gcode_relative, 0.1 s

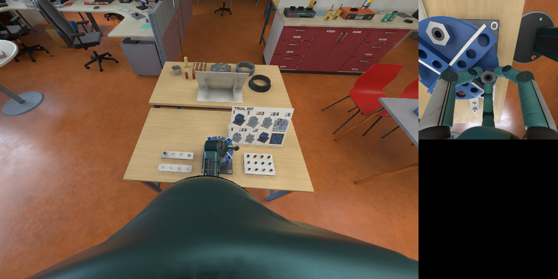R 443 -94 196, 0 0 -100, -79 62 0, 24, tips 0 -21 152, 18 10 152, -17 10 152. Camera 99 -6 963, 52 -5 -85, -9 -100 0

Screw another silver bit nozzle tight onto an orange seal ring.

G91 G1 X0.0 Y0.0 Z0.0 A0.0 B0.0 C-3.3 S9.4
